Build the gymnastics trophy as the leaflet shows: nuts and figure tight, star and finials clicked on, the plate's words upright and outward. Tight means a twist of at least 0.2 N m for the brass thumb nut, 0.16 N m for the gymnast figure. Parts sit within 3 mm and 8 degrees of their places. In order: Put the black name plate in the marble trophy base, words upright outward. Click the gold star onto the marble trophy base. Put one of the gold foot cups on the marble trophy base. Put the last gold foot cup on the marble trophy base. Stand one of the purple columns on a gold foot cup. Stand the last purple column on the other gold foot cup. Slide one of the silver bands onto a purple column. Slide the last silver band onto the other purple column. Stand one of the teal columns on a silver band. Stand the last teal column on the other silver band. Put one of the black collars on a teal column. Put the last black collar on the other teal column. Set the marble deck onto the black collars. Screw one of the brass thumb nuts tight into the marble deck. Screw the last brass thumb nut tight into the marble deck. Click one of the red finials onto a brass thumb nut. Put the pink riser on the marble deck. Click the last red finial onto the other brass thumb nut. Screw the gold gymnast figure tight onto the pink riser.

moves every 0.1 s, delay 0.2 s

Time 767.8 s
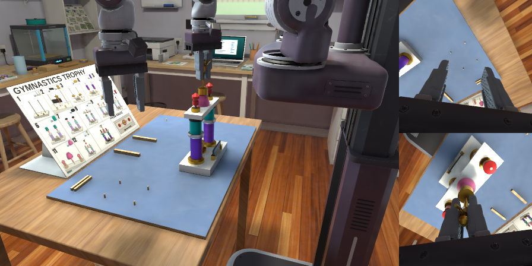C524 R501554464500600500409500459013e536437475 L459557400500600500410500457053e499442398

R500499500500553501500
R500499500500553501500
R500499501500554500500
R500499501500548500500
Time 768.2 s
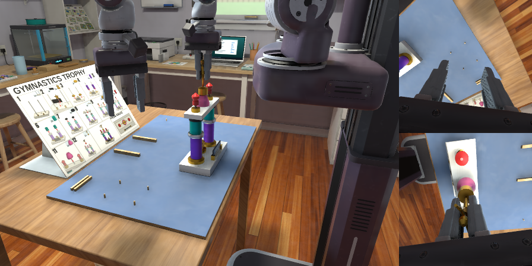C524 R501554464500600500407500536013e536437475 L459557400500600500410500457053e499442399

R500499500500538500500
R500499501500524500540
R500499501500510500540
R501499501500502500540
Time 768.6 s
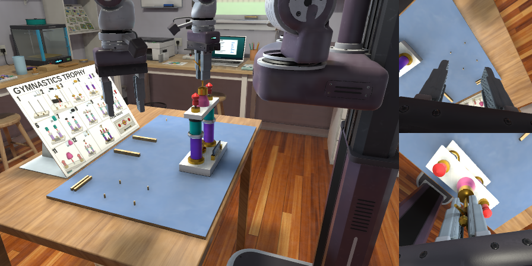C524 R501554464500600500446500584013e536437475 L459557400500600500410500457053e499442398

R501499500500500500540
R502499500500500501537
hold
R502500500500500500500
